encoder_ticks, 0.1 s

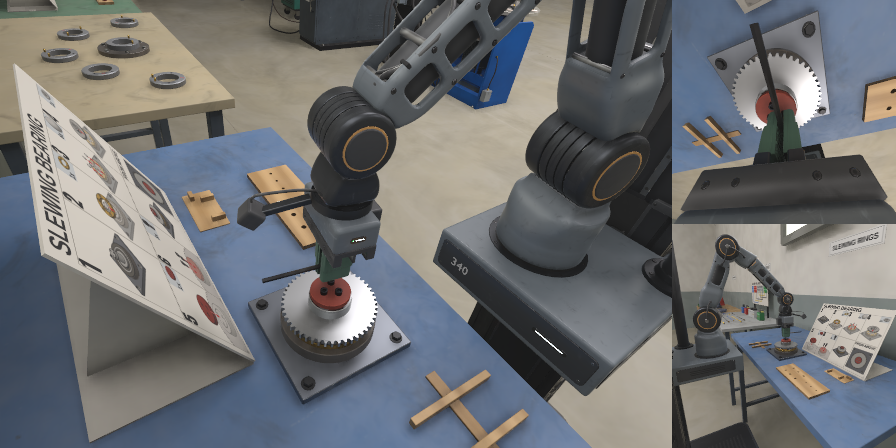R joints 12 14 122 0 44 -2, 427 -76 111, 1 -1 -100, -17 -99 1, 5. Torso joints 505. Base. Camera 652 214 482, -47 -61 -63, -83 55 8
2180,2206,3432,2044,2544,2028,5,505,0,0,2048

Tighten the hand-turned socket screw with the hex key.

2179,2208,3432,2043,2542,2057,0,505,0,0,2048
